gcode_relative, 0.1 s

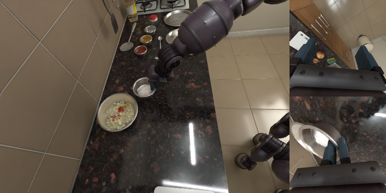R 519 -768 120, 35 -23 -91, -76 50 -42, 11. L 454 -67 360, 0 0 -100, 0 100 0, 94. Camera 708 -462 619, -21 -50 -84, -77 61 -17

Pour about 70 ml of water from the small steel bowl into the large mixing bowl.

T1 G91 G1 X17.5 Y-10.0 Z0.9 A-1.0 B0.5 C1.1 S0.0
